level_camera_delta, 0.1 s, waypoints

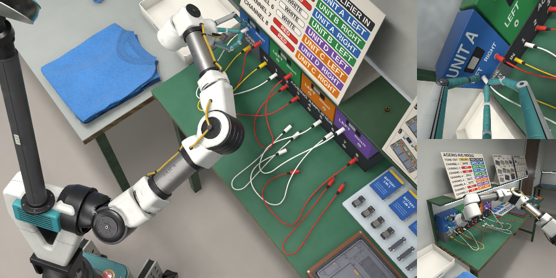R -46 1704 1258, 63 63 46, -51 78 -37, 16, tips 0 -24 200, 7 6 197, -7 6 197. Base. Camera 1829, -8 89 46, 100 9 0

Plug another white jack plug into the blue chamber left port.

R496504496501500499501i483490493m516492493 B500500500
